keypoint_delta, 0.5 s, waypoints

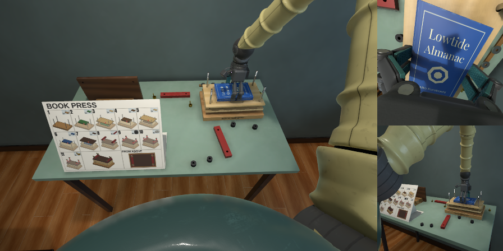R 223 613 703, 0 100 0, -6 0 100, 112. Head -14 52. Camera 723, 0 78 62, 100 0 0

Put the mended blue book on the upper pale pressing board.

R499505501500500496500500505
